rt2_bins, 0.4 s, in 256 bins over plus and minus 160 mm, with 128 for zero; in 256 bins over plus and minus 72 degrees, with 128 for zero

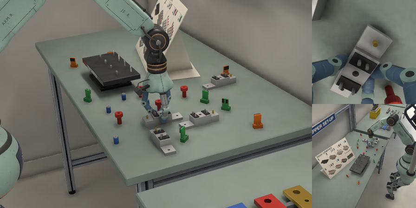R 511 -85 22, 0 0 -100, 4 100 0, 24, tips 0 -33 146, 8 11 141, -7 11 142. Base. Camera 21 -1386 724, 31 85 -43, 93 -37 -6

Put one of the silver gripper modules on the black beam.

0 128 128 128 128 128 128 242 128 131 125 126 127 127 130 126 127 128 128 128
